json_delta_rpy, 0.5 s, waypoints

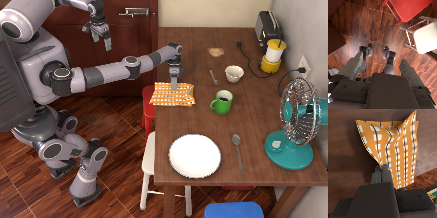R 573 -370 26, -22 -23 -95, -67 -67 32, 7. L 403 -11 205, 0 0 -100, 0 -100 0, 94. Camera -295 -1172 1166, 47 47 -75, 71 -70 0

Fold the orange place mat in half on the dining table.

{"right": {"position": {"x": 0.1, "y": -0.1, "z": -0.1}, "rotation": {"roll": 0.0, "pitch": 0.0, "yaw": 0.1}, "grip": 0.21}}
